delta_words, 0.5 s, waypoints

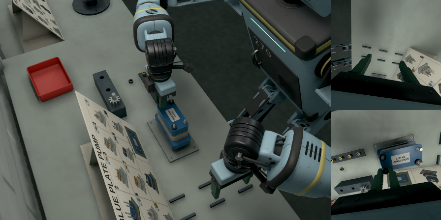R -24 843 687, 0 100 0, 44 0 -90, 17. L 152 795 377, 1 100 0, -89 0 -45, 78. Base. Camera 992, -1 79 61, 100 1 0

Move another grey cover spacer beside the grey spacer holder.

R left 26 up 8 away 45 close 17 L away 1 B500500500
